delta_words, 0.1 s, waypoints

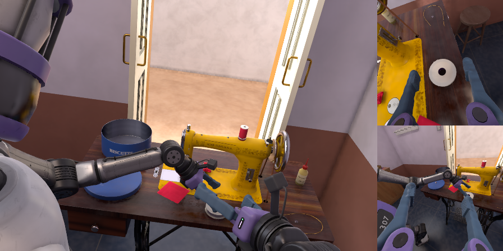R 119 406 464, -42 25 87, 87 40 30, 100. L 169 689 796, 74 67 -4, -6 0 -100, 94. Camera 753, 6 49 87, 99 -12 0

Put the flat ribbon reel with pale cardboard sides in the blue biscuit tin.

R right 0 L right 3 down 6 away 1 tipaway 1
